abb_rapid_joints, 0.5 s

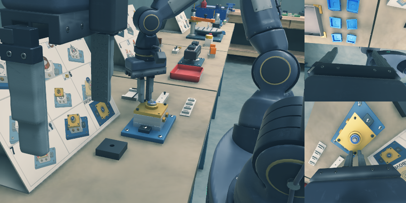R joints 8 23 18 113 -36 55 -104, 403 -203 76, -2 -4 -100, 69 72 -4, 14. L joints -9 -11 -19 97 -23 90 -11, 303 385 283, 0 0 -100, 0 -100 0, 110. Torso joints 530. Base. Camera 167 624 402, 23 -90 -36, -96 -27 7
T_ROB_R: MoveAbsJ [8.4,23.4,18.3,113.0,-36.1,55.3,-103.7], vmax, fine, tool0;
T_ROB_R: g_MoveTo 14.3;
T_ROB_L: MoveAbsJ [-8.7,-11.1,-19.5,97.0,-23.4,89.6,-11.2], vmax, fine, tool0;
T_ROB_L: g_MoveTo 110.0;
Set_torso [530.1];
Set_base [0.0,0.0,0.0];

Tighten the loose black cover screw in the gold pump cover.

T_ROB_R: MoveAbsJ [17.3,23.3,28.6,115.0,-41.3,54.7,-158.1], vmax, fine, tool0;
T_ROB_R: g_MoveTo 0.3;
Set_base [0.2,0.1,0.0];
